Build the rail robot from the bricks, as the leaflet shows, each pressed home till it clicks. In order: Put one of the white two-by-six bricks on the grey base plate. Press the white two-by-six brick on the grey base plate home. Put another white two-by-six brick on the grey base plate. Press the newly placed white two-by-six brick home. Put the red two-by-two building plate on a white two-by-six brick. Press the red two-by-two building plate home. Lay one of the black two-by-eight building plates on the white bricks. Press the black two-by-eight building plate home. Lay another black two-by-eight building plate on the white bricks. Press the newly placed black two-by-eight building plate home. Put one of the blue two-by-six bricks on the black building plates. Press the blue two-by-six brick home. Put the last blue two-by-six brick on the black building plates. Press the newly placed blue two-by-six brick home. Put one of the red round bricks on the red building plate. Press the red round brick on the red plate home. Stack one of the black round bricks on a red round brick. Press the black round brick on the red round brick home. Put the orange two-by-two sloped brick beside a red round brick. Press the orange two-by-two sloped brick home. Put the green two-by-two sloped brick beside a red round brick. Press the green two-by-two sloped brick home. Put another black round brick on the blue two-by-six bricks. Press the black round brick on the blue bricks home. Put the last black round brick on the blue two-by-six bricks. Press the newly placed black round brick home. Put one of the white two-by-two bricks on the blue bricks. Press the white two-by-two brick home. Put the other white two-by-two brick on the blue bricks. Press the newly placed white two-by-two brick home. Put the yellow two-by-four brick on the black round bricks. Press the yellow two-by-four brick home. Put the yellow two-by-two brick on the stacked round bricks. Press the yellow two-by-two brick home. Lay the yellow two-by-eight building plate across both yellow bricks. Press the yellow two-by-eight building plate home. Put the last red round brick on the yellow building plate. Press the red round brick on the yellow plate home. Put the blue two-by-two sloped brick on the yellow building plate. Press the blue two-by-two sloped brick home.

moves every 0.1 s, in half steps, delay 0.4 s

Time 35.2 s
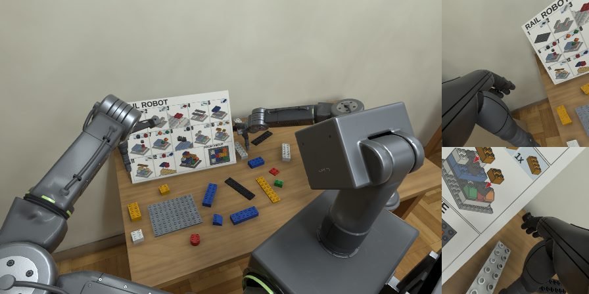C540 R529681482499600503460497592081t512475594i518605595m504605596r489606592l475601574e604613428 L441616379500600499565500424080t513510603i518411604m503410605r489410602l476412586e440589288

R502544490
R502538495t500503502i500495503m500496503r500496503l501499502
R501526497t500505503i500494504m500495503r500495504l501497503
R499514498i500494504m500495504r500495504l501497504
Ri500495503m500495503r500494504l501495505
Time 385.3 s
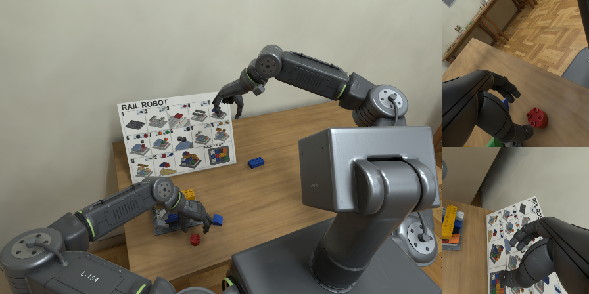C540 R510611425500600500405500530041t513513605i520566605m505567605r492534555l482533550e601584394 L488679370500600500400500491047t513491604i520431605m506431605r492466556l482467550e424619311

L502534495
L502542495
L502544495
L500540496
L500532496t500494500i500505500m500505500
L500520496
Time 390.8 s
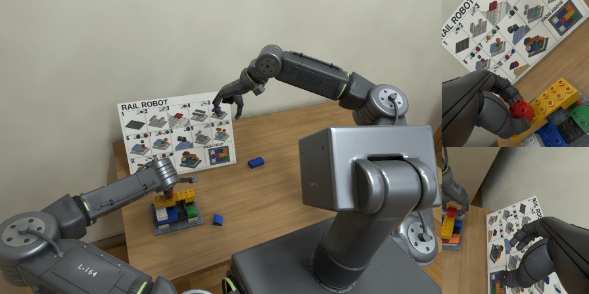C540 R510611425500600500405500530041t513513605i520566605m505567605r492534555l482533550e601583394 L466664393501600501529500404024t513480604i520443605m505443606r491465547l482465543e424608312

hold
L499500498
L500500496
hold
L502500495
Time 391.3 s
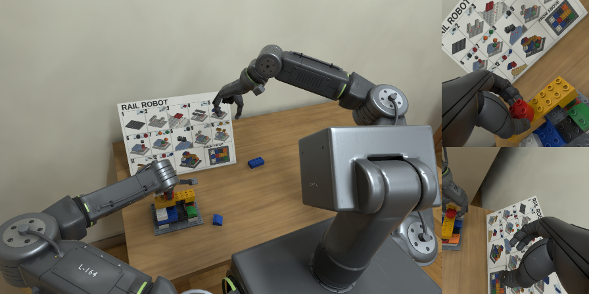C540 R510611425500600500405500530041t513513605i520566605m505567605r492534555l482533550e601583394 L466665393501600501527500404024t513480604i520443605m505443606r491465547l482465543e424609312

hold
L505500497
hold
L504500500
hold
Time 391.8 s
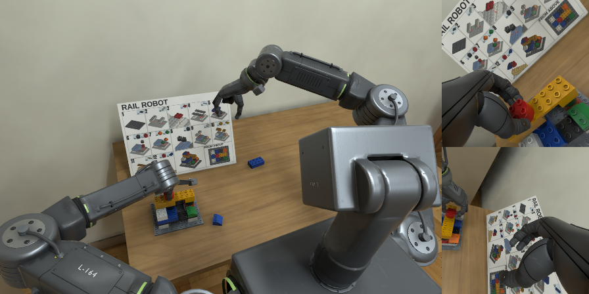C540 R510611425500600499405500530041t513513605i520566605m505567605r492534555l482533550e601583394 L466665393501600501527500404024t513480604i520443605m505443606r491465547l482465543e424609311

L500502500
L500504500
L500508500
L500512500
L500512500
L500512500
hold
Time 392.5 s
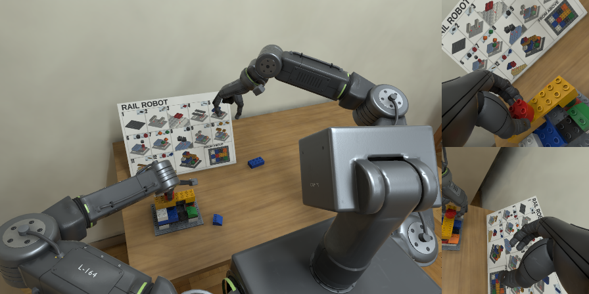C540 R510611425500600500405500530041t513513605i520566605m505567605r492534555l482533550e601583394 L466665393501600501527500404024t513480604i520443605m505443606r491465547l482465543e424609312

hold
hold
L500504500t501486497i499507498m500507498r500499500
L502500499t501500500i500501500m500501500r500500499
Lt500501500i500499500m500499500r500501500
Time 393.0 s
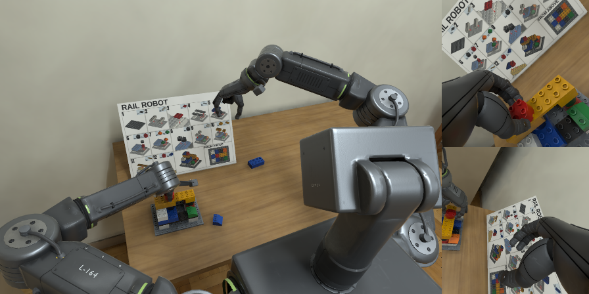C540 R510611425500600500405500530041t513513605i520566605m505567605r492534555l482533550e601583394 L466666393501600501527501404024t513481604i520444605m505444605r491465547l482465543e424609312

Lt500501500i500498500m500498500r500501500
L501500497t500501500i500497500m500497500
L500494496t500501500i500497500m500497500r500499500
L499474498t500506500i500492500m500492500r500500503l500501503
L499456503t500505500e502476499
L494460523t500503500r500501506l501501505
L490478543499500503500l500500503
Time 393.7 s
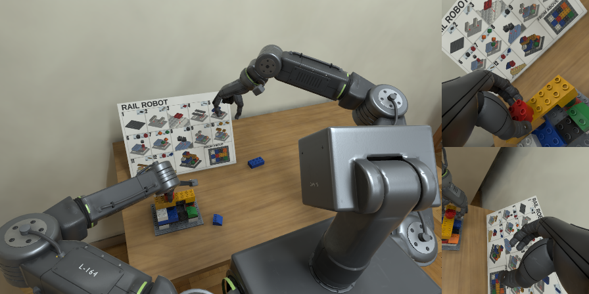C540 R510611425500600500405500530041t513513605i520566605m505567605r492534555l482533550e601583394 L466667393501600500527500404030t513484605i520441605m505441606r491466547l482465543e424610312

L491494540r500500502
L496502527r500500502l500500501
L499506507l500500501
L501510497
L502514495r500500502l500500501
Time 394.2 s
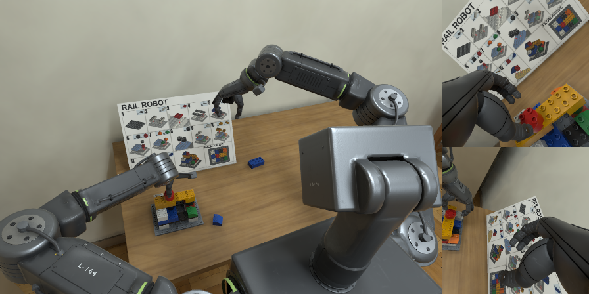C540 R510611425500600500405500530041t513513605i520566605m505567605r492534555l482533550e601583394 L465661397500600500527500404042t513488605i520434605m505434606r492466553l482466548e426606315

L500518496
L502520499r500500501l501501501
L502522499
L502522499t499500500
hold
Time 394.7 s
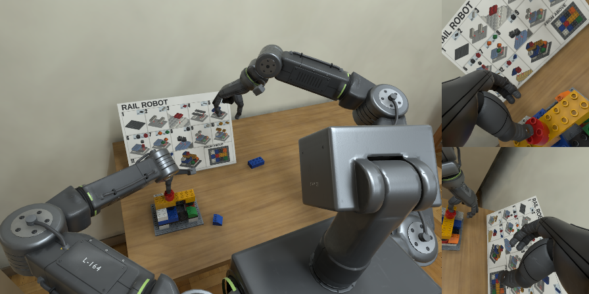C540 R510611425500600500405500530041t513513605i520566605m505567605r492534555l482533550e601583394 L464663399500600500527500404042t513488605i520433605m505434606r492466555l481466549e426607316

L500512500500500500500
L499502498t502500501
L499482494
L502464486e495482487
L512456465e494478479
